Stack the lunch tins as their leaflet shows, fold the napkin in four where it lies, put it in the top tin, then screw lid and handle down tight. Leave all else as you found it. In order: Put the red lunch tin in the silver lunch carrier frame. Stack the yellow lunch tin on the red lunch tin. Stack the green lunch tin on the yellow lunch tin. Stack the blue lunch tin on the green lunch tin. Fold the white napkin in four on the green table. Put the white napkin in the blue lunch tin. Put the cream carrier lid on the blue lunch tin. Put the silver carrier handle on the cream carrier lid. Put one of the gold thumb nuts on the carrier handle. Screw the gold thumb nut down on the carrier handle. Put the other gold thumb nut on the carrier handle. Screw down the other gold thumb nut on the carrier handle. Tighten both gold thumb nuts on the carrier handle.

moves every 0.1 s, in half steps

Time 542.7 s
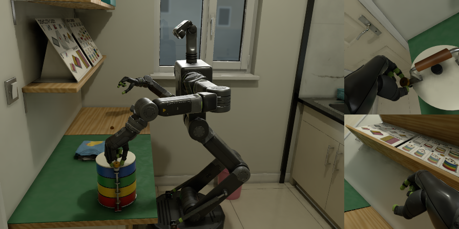C518 R419617730438557446457418462026t515518624i515575625m507543574r490540566l478539559e521649759 L455625485499600500593501537010t513471625i515435626m507456571r490460563l478460557e548574526

Li502511497
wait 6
Lt502491498i501509498
Lt502497499i501502499
Lt501504500i501496500
Li500496500
hold
Lt501502500i499499500
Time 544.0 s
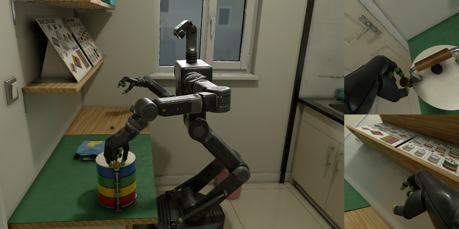C518 R419617730438557446457418462026t515518624i515575625m507543574r490540566l478539559e521649759 L455625485499600500593501537015t514474625i516432626m507456571r490460563l478460557e548574526

hold
Lt501500500
Lm500500501
Lt501500500i499500500m499500503r500500502l500500502
Lm499500503
Lt500495500i499503500r500500503l501501503
Lt500493500i500506500m500500501
Ll500501501
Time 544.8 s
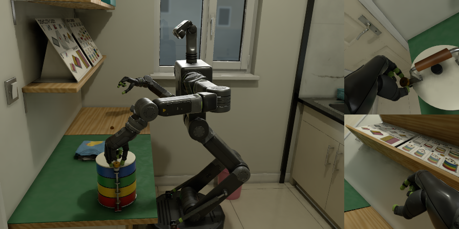C518 R419617730438557446457418462026t515518624i515575625m507543574r490540566l478539559e521649759 L455625485499600500593501537012t515472625i515433626m506457574r490460566l479461560e548574526

Lt500497499i500502499
Lt501493498i501506498r500500499l500500499
Lt501489497i502510497m500500497r500500497l501500497
Lt501488496i502511497
Lt501488497m500500497r500500497l501500497
Lm500500497r500500497l500500497
Lt501489497m500500497
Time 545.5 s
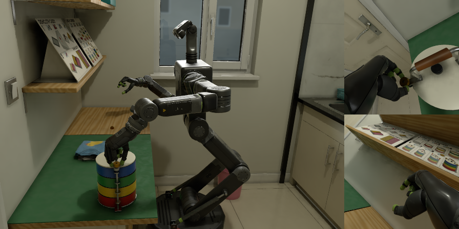C518 R419617730438557446457418462026t515518624i515575625m507543574r490540566l478539559e521649759 L455625485499600500593501537010t515471625i516435625m506456570r491460562l479461556e548574526

Lm500500497r499500497l500500498
Lm500500497r499500497l500499498
hold
Lt502489497m500500497r500499497l500499498
hold
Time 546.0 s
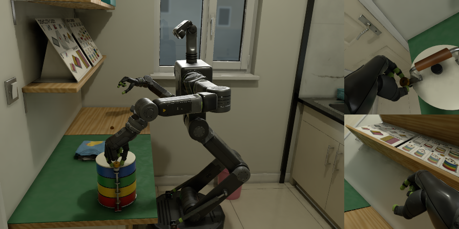C518 R419617730438557446457418462026t515518624i515575625m507543574r490540566l478539559e521649759 L455625485499600500593501537010t515471624i516435625m507456565r490459558l479460552e548574526

hold
Lm500499498r500499499l500499499
hold
hold
Lr500498499l500499500
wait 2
Lt501491498i501509498m500500501r500501501
Lt500501500i500499500m500500502r500501502l500501501
Lt500505500i500495500m500500503r500501502l500501502
Lr500500502
Lt501503500i499497500m500500502r500500502l501500502
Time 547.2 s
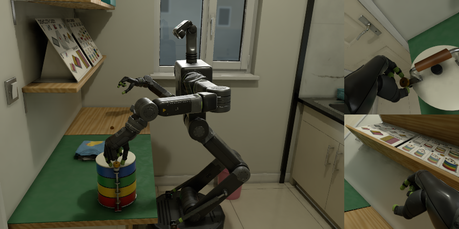C518 R419617730438557446457418462026t515518624i515575625m507543574r490540566l478539559e521649759 L455625485499600500593501537015t515474625i516432625m507455565r490458558l478459552e548574526

Lt502501500m500500502
Lr500501502l501500502
Lt501496500i500504500m500500502
Lt500491499i501509499
Lt500486497i502514497r500500501
Lt498487497i502513497
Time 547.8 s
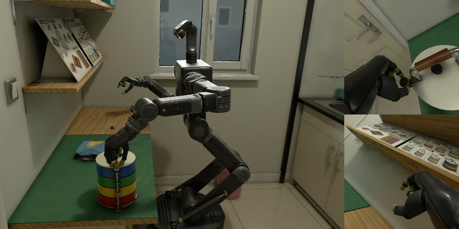C518 R419617730438557446457418462026t515518624i515575625m507543574r490540566l478539559e521649759 L455625485499600500593501537012t516472624i515434625m507456568r490459561l479459555e548574526

Lt497488497m500500501
L498498502t497487497i503512497
Lt497487497i504512497l500501501
Lt496486497i505513496
Lt496485497i504513496r500500501
Lt497485498i503514497
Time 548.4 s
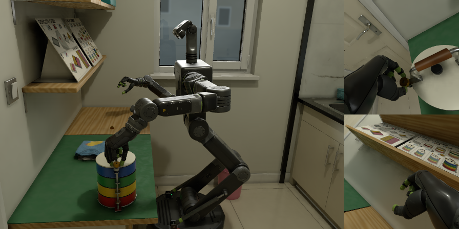C518 R419617730438557446457418462026t515518624i515575625m507543574r490540566l478539559e521649759 L455625485499600500593501537008t509469624i522437625m507456569r490459562l478460556e548574526

Lt499484498i502514497
hold
Lt496497500i503503500
Lt495500500i504500500
Lt495502500i505498500
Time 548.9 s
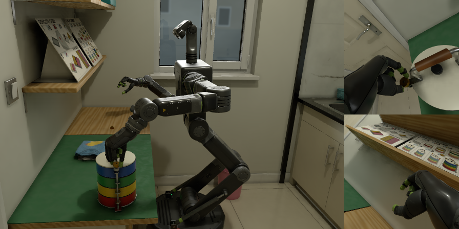C518 R419617730438557446457418462026t515518624i515575625m507543574r490540566l478539559e521649759 L455625485499600500593501537002t500465625i529440626m507456569r490459562l478460556e548574526

Lt499504499i502496499
Lt506507500i495493500
Lt513509500i488492500
Lt516507500i485494500
Lt512502499i489499499
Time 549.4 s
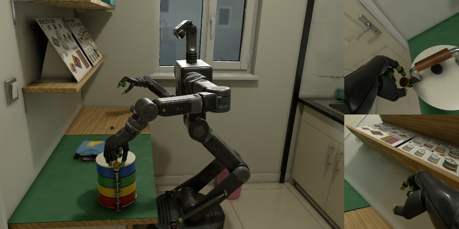C518 R419617730438557446457418462026t515518624i515575625m507543574r490540566l478539559e521649759 L455625485499600500593501537015t511474625i520431626m507456569r490459562l478460556e548574526

Lt506495499i495506499
Lt502488498i500512498
Lt501486498i502514498
Lt498488497m500500501
Lt497488497i502511497
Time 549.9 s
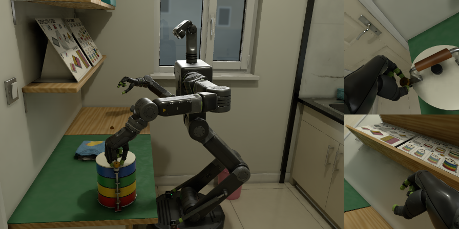C518 R419617730438557446457418462026t515518624i515575625m507543574r490540566l478539559e521649759 L455625485499600500593501537010t515470624i516436626m507456570r490459562l478460556e548574526

Lt496488497i503512496
Lt496487497i504512496
Lt496486497i505512496
Lt496485497i504513496
Lt498484498i503513497
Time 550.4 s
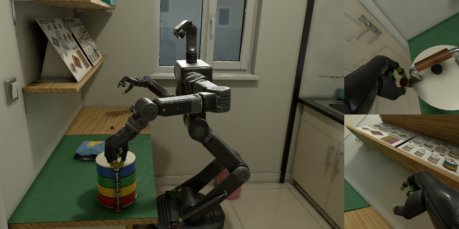C518 R419617730438557446457418462026t515518624i515575625m507543574r490540566l478539559e521649759 L455625485499600500593501537007t508469624i523437625m507456570r490459562l478460556e548574526

Lt500484498i502514497
Lt502485498
Lt496499500i503501500
Lt495502500i504498500
Lt496504500i503496500
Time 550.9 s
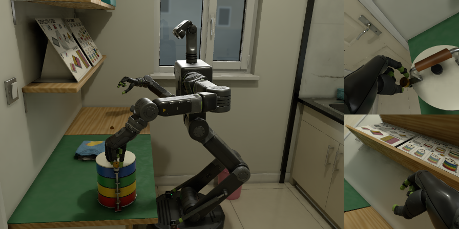C518 R419617730438557446457418462026t515518624i515575625m507543574r490540566l478539559e521649759 L455625485499600500593501537003t499466625i531440626m507456570r490459562l478460556e548574526

Lt502506500i498494500
Lt510508500i491492500
Lt515508500i485493500
Lt514504499i487497499
Lt509498499i493503499
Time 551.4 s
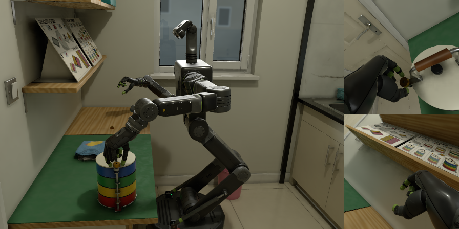C518 R419617730438557446457418462026t515518624i515575625m507543574r490540566l478539559e521649759 L455625485499600500593501537015t514474624i516431625m507456570r490459562l478460556e548574526

Lt504491498i499509498
Lt501487498i501513498
Lt498488498i502512498
hold
Lt497488497i503512497
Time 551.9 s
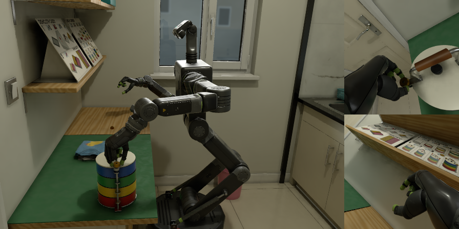C518 R419617730438557446457418462026t515518624i515575625m507543574r490540566l478539559e521649759 L455625485499600500593501537010t515471625i516436625m507456570r490459562l478460556e548574526

L498500502t497487497i504512497
Lt496486497i504512496
Lt496485497i504513496
Lt497484497i503513496
Lt499484498i502514497
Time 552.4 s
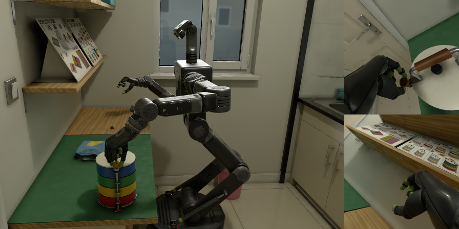C518 R419617730438557446457418462026t515518624i515575625m507543574r490540566l478539559e521649759 L455625485499600500593501537006t506467624i524438625m507456570r490459562l478460556e548574526

hold
Lt497498500i504502500
Lt496501500i505499500
Lt496502500i505498500
Lt499505500i500495500
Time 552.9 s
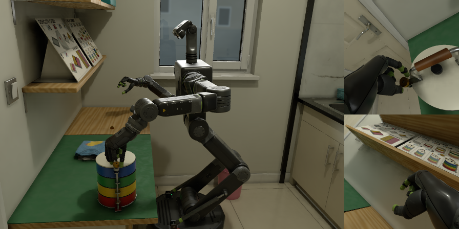C518 R419617730438557446457418462026t515518624i515575625m507543574r490540566l478539559e521649759 L455625485499600500593501537003t499466625i532440626m507456570r490459562l478460556e548574526

Lt506507500i493493500
Lt514508500i487492500
Lt516506500i485494500
Lt511501499i490500499
Lt505494499i496507499
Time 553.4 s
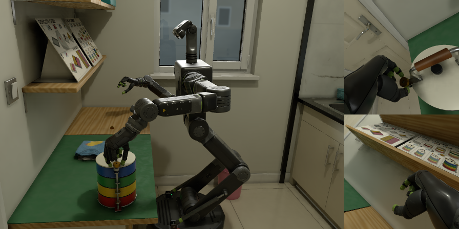C518 R419617730438557446457418462026t515518624i515575625m507543574r490540566l478539559e521649759 L455625485499600500593501537015t516473624i515431625m507456570r490459562l478460556e548574526

Lt502488498i501513498
Lt501487497i502513497
Lt498488497i502512497
Lt497488497i503511497
Lt496488497i504512497
Lt496487497i505512497
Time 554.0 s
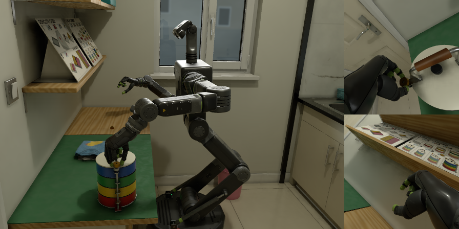C518 R419617730438557446457418462026t515518624i515575625m507543574r490540566l478539559e521649759 L455625485499600500593501537010t513470624i517436625m507456570r490459562l478460556e548574526

Lt496486497i504513496
Lt497485497i503513496
Lt498484498i502514497
Li501514497
Lt502485498
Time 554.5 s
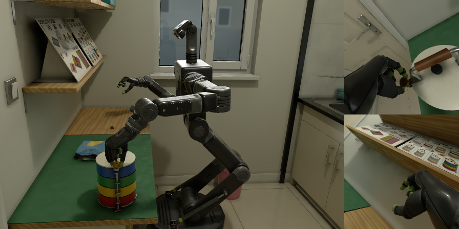C518 R419617730438557446457418462026t515518624i515575625m507543574r490540566l478539559e521649759 L455625485499600500593501537002t503465625i527440626m507456570r490459562l478460556e548574526

Lt496500500i504500500
Lt495502500i505497500
Lt497504500i503496500
Lt504507500i497493500
Lt512509500i489492500
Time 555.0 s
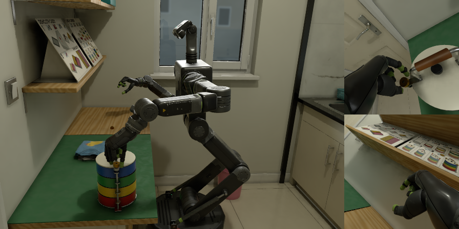C518 R419617730438557446457418462026t515518624i515575625m507543574r490540566l478539559e521649759 L455625485499600500593501537007t499468625i531437626m507456570r490459562l478460556e548574526

Lt516508500i485493500
Lt513503499i488498499
Lt507496499i494504499
Lt502489498i499511498
Lt501486498i501514498
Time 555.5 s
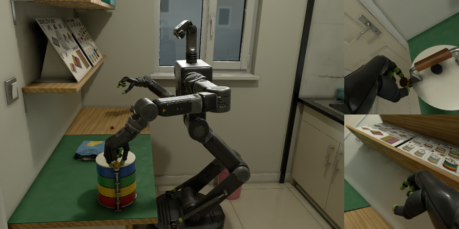C518 R419617730438557446457418462026t515518624i515575625m507543574r490540566l478539559e521649759 L455625485499600500593501537011t516471624i515434625m507456570r490459562l478460556e548574526

Lt498488498
Lt497488497i502512497
Lt497488497i504512497
Lt497487497i505512496
Lt496486497i505513496
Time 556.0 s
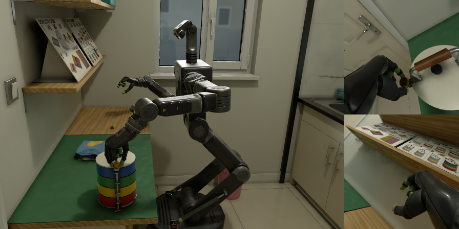C518 R419617730438557446457418462026t515518624i515575625m507543574r490540566l478539559e521649759 L455625485499600500593501537009t512470625i518436626m507456570r490459562l478460556e548574526

Lt496485497i504513496
Lt498484497i503514496
Lt500484498
Lt502485498i500513496
Lt496498500i503502500
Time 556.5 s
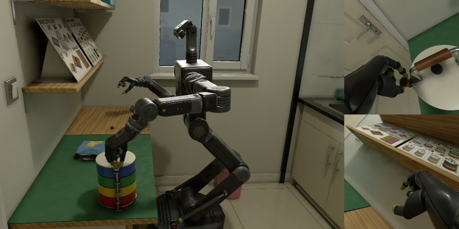C518 R419617730438557446457418462026t515518624i515575625m507543574r490540566l478539559e521649759 L455625485499600500593501537002t503465625i527440625m507456570r490459562l478460556e548574526

Lt495502500i505499500
Lt496503500i504497500
Lt501506500i499494500
Lt509508500i492492500
Lt515508500i486492500
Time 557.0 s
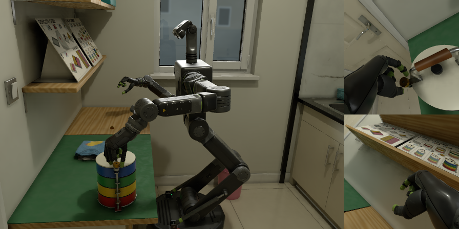C518 R419617730438557446457418462026t515518624i515575625m507543574r490540566l478539559e521649759 L455625485499600500593501537010t502470625i528435625m507456570r490459562l478460556e548574526

Lt515506500i486495500
Lt509499499i491502500
Lt504492498i497509499
Lt501486498i501514498
Lt498487497i502513497
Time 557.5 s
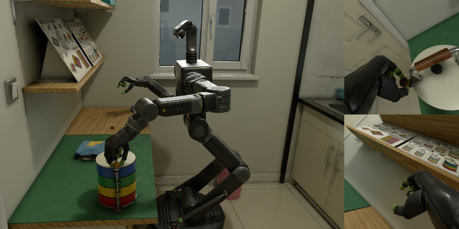C518 R419617730438557446457418462026t515518624i515575625m507543574r490540566l478539559e521649759 L455625485499600500593501537011t516471624i515435625m507456570r490459562l478460556e548574526

hold
Lt497488497i503512497
Lt497488497i504512496
Lt496487497i505512496
Lt496485497i505513496
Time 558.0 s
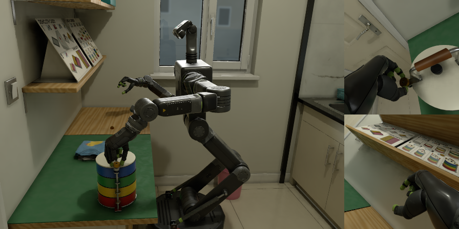C518 R419617730438557446457418462026t515518624i515575625m507543574r490540566l478539559e521649759 L455625485499600500593501537009t511470624i519436625m507456570r490459562l478460556e548574526

Lt497484498i504513497
Li502514497
Lt501485498i500514497
Lt496497500i503503500
L498500502t495500500i504500500
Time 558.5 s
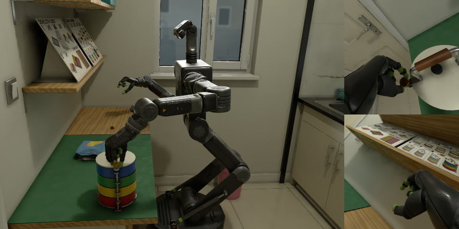C518 R419617730438557446457418462026t515518624i515575625m507543574r490540566l478539559e521649759 L455625485499600500593501537001t502465625i528441626m507456570r490459562l478460556e548574526

Lt495502500i504498500
Lt499504500i502496500
Lt505507500i495493500
Lt513508500i488492500
Lt516507500i485493500
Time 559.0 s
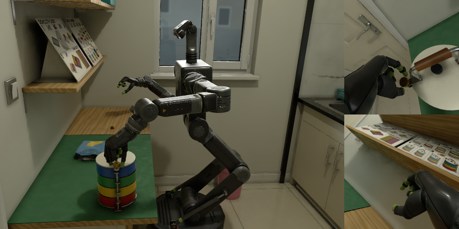C518 R419617730438557446457418462026t515518624i515575625m507543574r490540566l478539559e521649759 L455625485499600500593501537009t502470625i528435626m507456570r490459562l478460556e548574526

Lt512502499i489498499
Lt506495499i495506499
Lt502488498i500512498
Lt501486497i502514497
Lt498488497
Lt497489497
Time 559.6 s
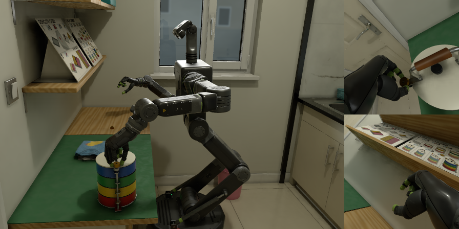C518 R419617730438557446457418462026t515518624i515575625m507543574r490540566l478539559e521649759 L455625485499600500593501537010t515470624i516435625m507456570r490459562l478460556e548574526

Lt497488497i503512497
Lt496487497i504512497
Lt496486497i505513496
Lt496485497i505513496
Lt498484498i504514497
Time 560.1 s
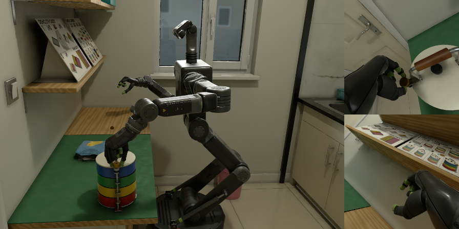C518 R419617730438557446457418462026t515518624i515575625m507543574r490540566l478539559e521649759 L455625485499600500593501537008t509469624i521437625m507456570r490459562l478460556e548574526

Lt500485498i502514497
Lt502485498i499513497
Lt496499500i503501500
Lt495502500i504498500
Lt496504500i503497500
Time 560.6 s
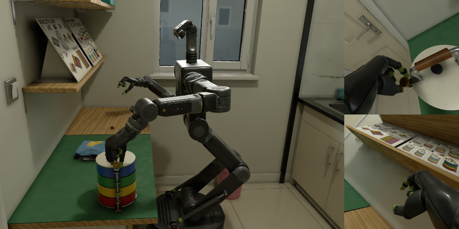C518 R419617730438557446457418462026t515518624i515575625m507543574r490540566l478539559e521649759 L455625485499600500593501537002t500465625i530440626m507456570r490459562l478460556e548574526

Lt502506500i498494500
Lt510508500i491492500
Lt515508500i485492500
Lt514505500i487496500
Lt509498499i493503499
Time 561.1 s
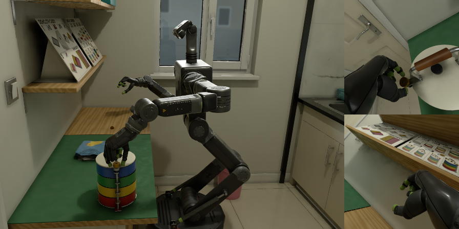C518 R419617730438557446457418462026t515518624i515575625m507543574r490540566l478539559e521649759 L455625485499600500593501537015t511474625i519431626m507456570r490459562l478460556e548574526

Lt504491498i499510498
Lt501486497i501514497
Lt498488497i502512497
hold
Lt497488497i503512497
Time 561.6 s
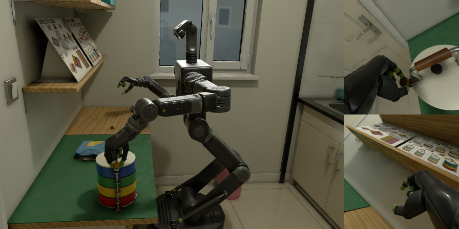C518 R419617730438557446457418462026t515518624i515575625m507543574r490540566l478539559e521649759 L455625485499600500593501537010t515470624i516436625m507456570r490459562l478460556e548574526

Lt496487497i503512497
Lt496486498i505512497
Lt496485498i504513497
Lt498485498i504514497
Lt499485497i502514496
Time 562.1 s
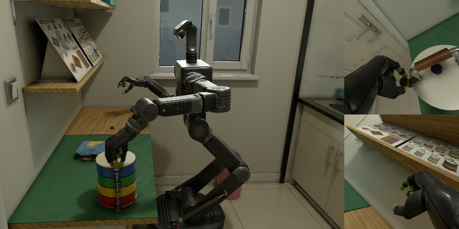C518 R419617730438557446457418462026t515518624i515575625m507543574r490540566l478539559e521649759 L455625485499600500593501537005t505467625i525439626m507456570r490459562l478460556e548574526

Lt501485498i500514496
Lt496498500i503502500
Lt495501500i504499500
Lt495503500i504497500
Lt499505500i500495500
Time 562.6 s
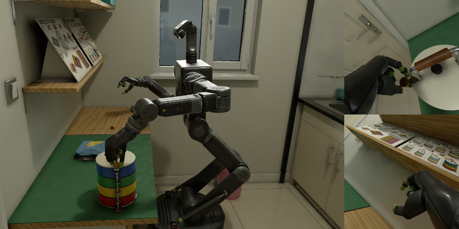C518 R419617730438557446457418462026t515518624i515575625m507543574r490540566l478539559e521649759 L455625485499600500593501537003t498466625i531440625m507456570r490459562l478460556e548574526

Lt507507500i493492500
Lt515508500i487492500
Lt516506500i485495500
Lt511501499i491500499
Lt505494499i497507499
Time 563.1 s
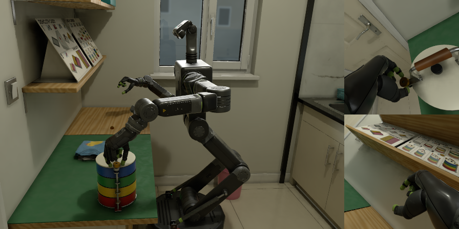C518 R419617730438557446457418462026t515518624i515575625m507543574r490540566l478539559e521649759 L455625485499600500593501537015t516473624i515431625m507456570r490459562l478460556e548574526

Lt502488498i501513498
Lt500487497i501513497
Lt497488497i501512497
Li502511497
Lt497488497i504512497
Lt496487497i505512497
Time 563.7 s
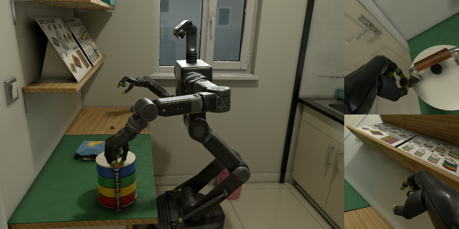C518 R419617730438557446457418462026t515518624i515575625m507543574r490540566l478539559e521649759 L455625485499600500593501537010t513470624i518436625m507456570r490459562l478460556e548574526

Lt496486497i505513496
Lt496485498i504513497
Lt498484498i503514497
Li501514497
Lt502486498i499513496
